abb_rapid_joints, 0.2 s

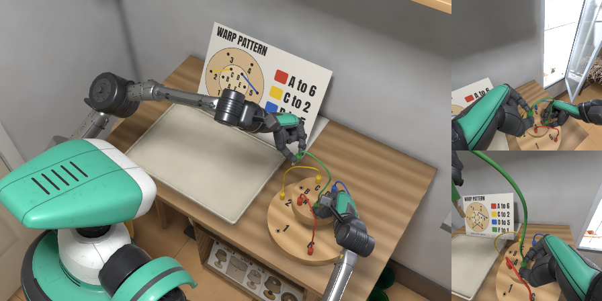R joints 64 77 -33 100 -67 64 -157, 542 -279 200, -11 66 -74, 99 14 -3, 2, tips 15 34 124, 16 58 125, 7 45 63, -10 42 56, -22 42 51. L joints 140 0 -86 69 92 -72 85, 522 -210 377, 0 -47 -88, -100 0 0, 2, tips 15 -35 124, 16 -59 125, 7 -45 62, -10 -43 56, -22 -42 51. Torso joints 159. Base. Camera -52 -639 1356, 38 45 -80, 72 -69 -5
T_ROB_R: MoveAbsJ [64.1,76.8,-33.2,100.1,-67.2,64.0,-156.7], vmax, fine, tool0;
T_ROB_R: g_MoveTo 2.3;
T_ROB_R: Set_thumb [15.3,34.2,124.2];
T_ROB_R: Set_index [15.8,58.0,125.3];
T_ROB_R: Set_middle [6.9,45.0,62.8];
T_ROB_R: Set_ring [-9.7,42.1,56.1];
T_ROB_R: Set_little [-21.8,41.9,50.9];
T_ROB_L: MoveAbsJ [139.6,-0.5,-85.5,68.5,92.3,-72.1,85.3], vmax, fine, tool0;
T_ROB_L: g_MoveTo 2.3;
T_ROB_L: Set_thumb [15.4,-34.9,123.8];
T_ROB_L: Set_index [16.0,-59.3,124.6];
T_ROB_L: Set_middle [6.7,-45.2,62.2];
T_ROB_L: Set_ring [-10.5,-42.7,55.7];
T_ROB_L: Set_little [-21.8,-41.6,50.9];
Set_torso [158.6];
Set_base [0.0,0.0,0.0];

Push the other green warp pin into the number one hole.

T_ROB_R: MoveAbsJ [63.6,76.9,-33.3,100.0,-67.1,63.7,-157.1], vmax, fine, tool0;
T_ROB_R: g_MoveTo 0.0;
T_ROB_R: Set_thumb [17.1,54.5,116.7];
T_ROB_R: Set_index [18.8,39.1,117.3];
T_ROB_R: Set_middle [6.8,45.0,62.6];
T_ROB_R: Set_ring [-9.9,41.5,56.5];
T_ROB_R: Set_little [-21.2,41.2,51.0];
T_ROB_L: MoveAbsJ [139.5,-0.6,-85.6,68.3,92.3,-72.1,85.2], vmax, fine, tool0;
T_ROB_L: g_MoveTo 0.0;
T_ROB_L: Set_thumb [16.0,-44.8,120.8];
T_ROB_L: Set_index [17.7,-49.6,121.5];
T_ROB_L: Set_middle [6.6,-44.4,62.9];
T_ROB_L: Set_ring [-10.7,-43.0,55.3];
T_ROB_L: Set_little [-21.1,-40.7,51.7];
Set_base [-0.1,0.0,0.0];
